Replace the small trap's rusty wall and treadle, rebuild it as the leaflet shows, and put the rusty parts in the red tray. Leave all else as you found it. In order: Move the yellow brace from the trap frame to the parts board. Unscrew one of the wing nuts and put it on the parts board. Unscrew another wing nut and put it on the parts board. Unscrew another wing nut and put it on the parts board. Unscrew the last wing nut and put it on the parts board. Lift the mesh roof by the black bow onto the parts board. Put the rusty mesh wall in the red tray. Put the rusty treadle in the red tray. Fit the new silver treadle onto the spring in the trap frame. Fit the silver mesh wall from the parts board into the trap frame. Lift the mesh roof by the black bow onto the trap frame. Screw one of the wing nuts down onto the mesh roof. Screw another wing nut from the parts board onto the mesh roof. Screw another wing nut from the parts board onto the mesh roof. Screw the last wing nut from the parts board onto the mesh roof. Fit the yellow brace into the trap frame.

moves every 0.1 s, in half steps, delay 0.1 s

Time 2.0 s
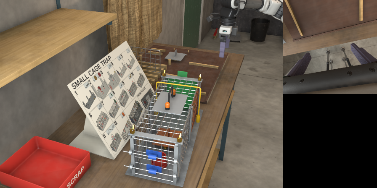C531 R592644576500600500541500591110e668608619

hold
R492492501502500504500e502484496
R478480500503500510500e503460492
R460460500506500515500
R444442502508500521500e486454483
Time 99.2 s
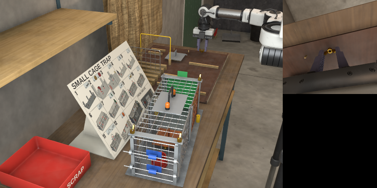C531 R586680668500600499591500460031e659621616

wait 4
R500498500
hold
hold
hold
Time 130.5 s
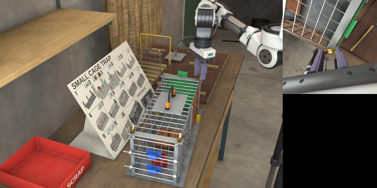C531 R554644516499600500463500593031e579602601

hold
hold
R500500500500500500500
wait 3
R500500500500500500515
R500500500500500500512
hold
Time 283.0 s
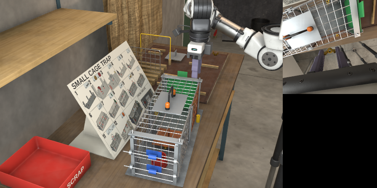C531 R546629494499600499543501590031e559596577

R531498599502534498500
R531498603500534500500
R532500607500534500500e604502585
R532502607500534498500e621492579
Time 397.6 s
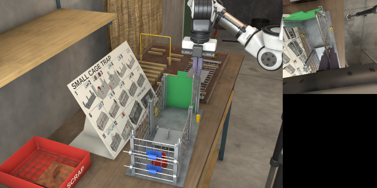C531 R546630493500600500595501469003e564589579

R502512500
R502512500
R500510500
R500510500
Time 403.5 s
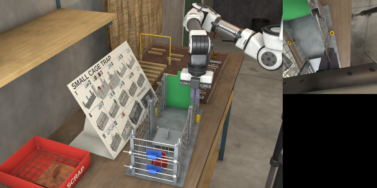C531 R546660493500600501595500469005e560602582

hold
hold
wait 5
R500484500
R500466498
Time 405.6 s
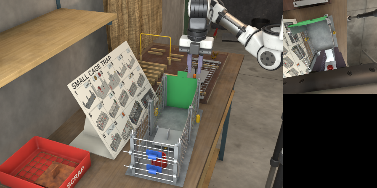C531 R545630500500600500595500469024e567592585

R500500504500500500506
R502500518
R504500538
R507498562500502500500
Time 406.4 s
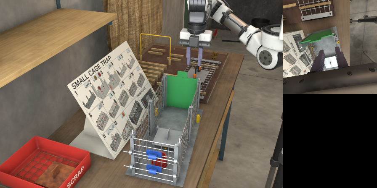C531 R548630518500600499594500467030e578597597

R514500589502504500500
R514502591e592500546
R512506593500502500500e597498542
R514512593500504500500e604492535
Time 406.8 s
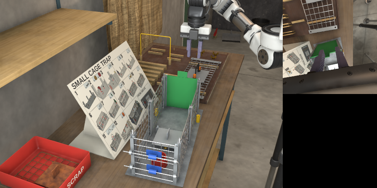C531 R550630536500600500594500465030e595598608

R518516591e598504530
R519522586e591514522
R521526584502502500500e590510516
R521530582e584514513
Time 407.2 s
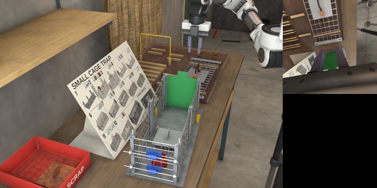C531 R554634555500600499593500463030e616599614

R521532580500502500500e583510509
R521536578500502500500e583508503
R523536580500504500500
R523536578e568520499
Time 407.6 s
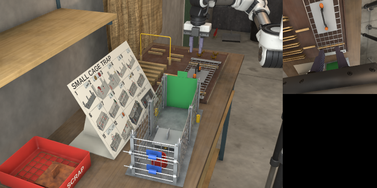C531 R559641571500600500592500462030e633601616

R521538578500502500500e566504493
R520548572502502500500
R521560562
R515570543
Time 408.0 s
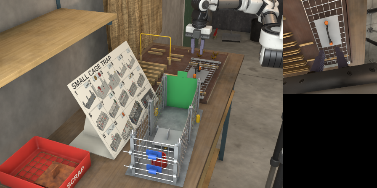C531 R563650586500600499592500460030e647604615

R509568523
R503554506
R500538500
R500520498
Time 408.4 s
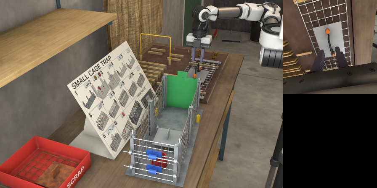C531 R565663591500600500592500460030e651612616

hold
hold
hold
R500504500
R500510502
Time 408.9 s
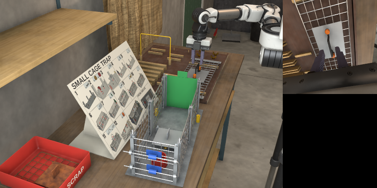C531 R565664591500600500592500460030e652613616

R500516502
R502520502
R504524502498502500500
R504524502
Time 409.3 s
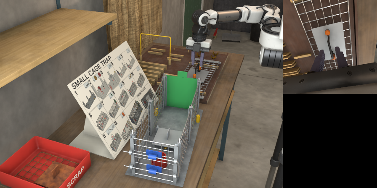C531 R565667591500600500592500460030e652615616

R502518502
R502512500
hold
R500502500
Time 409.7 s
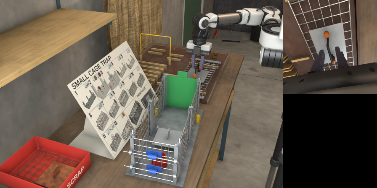C531 R566671591500600499591500459030e653617616

hold
hold
R500500500500500500470
hold
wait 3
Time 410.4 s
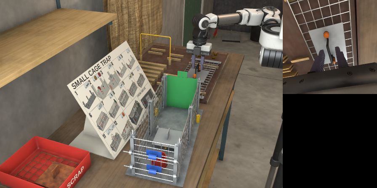C531 R566671591500600499591500459026e653617616

hold
hold
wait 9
R500484500
R498466498
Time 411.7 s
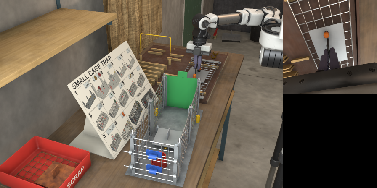C531 R566671591500600499591500459004e653617616

R498444498
R500428500
R502420502
R500420500
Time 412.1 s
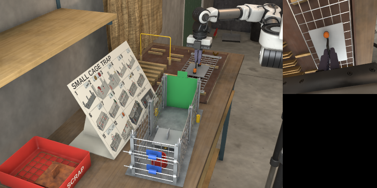C531 R566662591500600499591500459004e652612616

R500422500
R500422500
R500422502
R500424500
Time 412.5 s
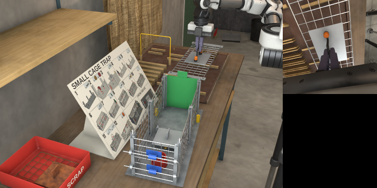C531 R566646591500600499591500459004e652605614

R500424498
R500424496
R497426492e490458485
R495430487
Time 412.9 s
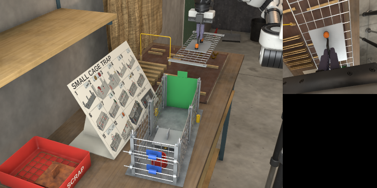C531 R566630591500600499591500459004e650598613

R487440469
R479454452500498500500
R477474438
R477488432500498500500e454486501
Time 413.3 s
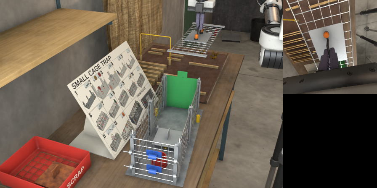C531 R563619585500600499591500460004e645589610

R476496430500498500500e443500508
R474498430500496500500
R474500430
R476498428
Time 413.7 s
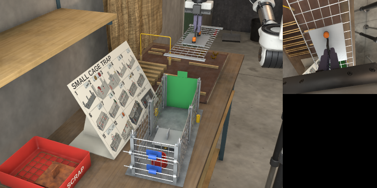C531 R558617571500600499592500461004e634587610

R476498428500498500500e445482490
R474498428e431500495
R474498430
R476496430500498502500e428502490
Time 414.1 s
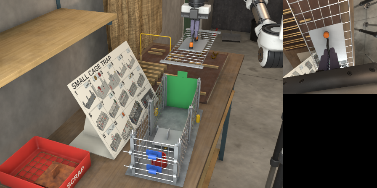C531 R553618556500600500593500462004e623584608

R477496432500496502500e422506488
R473498433
R473500433e421504478
R474498430500498500500e421506474
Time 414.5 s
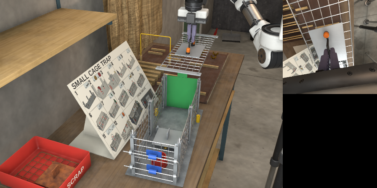C531 R547618542500600500593500464004e608583606

R474498430
R475496432500498500500e432496463
R474494430e423508462
R472498429
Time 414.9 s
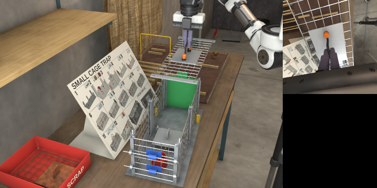C531 R542618528500600500593500464004e592583599

R472498429500498500500e437496453
R474496428500496500500e432508451
R476496430
R474498430
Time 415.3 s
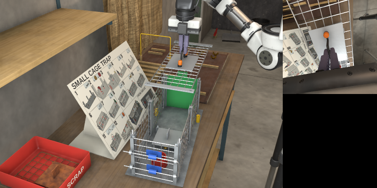C531 R536618514500600500594500466004e578584590

R474496428500498502500
R476496428e454496443
R476496428e441518440
R474498430498498500500
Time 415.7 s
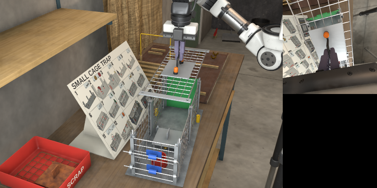C531 R531618499500600500594500467004e568583578

R474500428
R476500430500498500500e465502435
R479510432500498500500
R479522440
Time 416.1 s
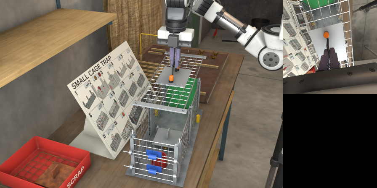C531 R525618485500600500595500468004e558585565

R486538461
R494546483
R500542498500498500500
R500528500
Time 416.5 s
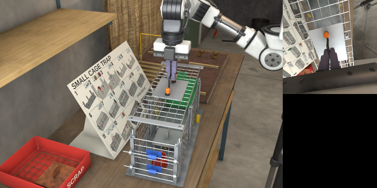C531 R522625476500600500595500469004e553588558

R500512500
hold
R502498500
hold
hold
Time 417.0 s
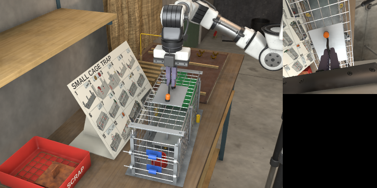C531 R522630476500600500595500469004e552590559

R498500500
R498502500
R500508500498502500500
R500510500
R500510502
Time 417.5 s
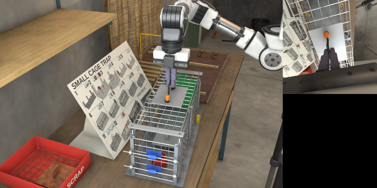C531 R522631476500600500595500469004e552590559

R500508502
R502506500
R500504500498500500500
hold
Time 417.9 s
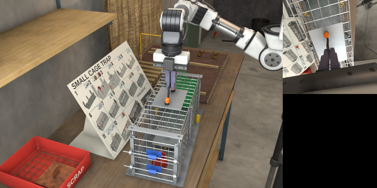C531 R522633476500600499595499468004e552592560

R500498500
hold
hold
hold
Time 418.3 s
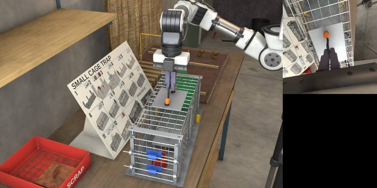C531 R522634476500600498595499468004e552592560

hold
R500498500
R500502500
R502504502
R502504502
R500502500
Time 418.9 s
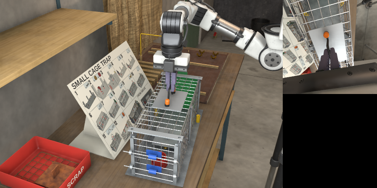C531 R522635476500600498595499468004e552592561

R500504500
R500504500
R500504500
R500502500
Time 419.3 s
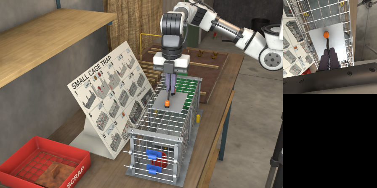C531 R522636476500600498595499468004e552593561

R500504502
R500504502
R500504502
R500504500
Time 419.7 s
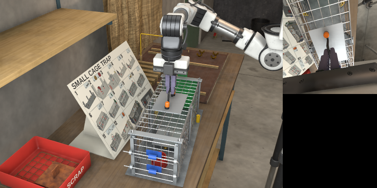C531 R522638476500600498595499469004e551594561

R500504500
hold
hold
R500498500
hold
hold
hold
R500496500
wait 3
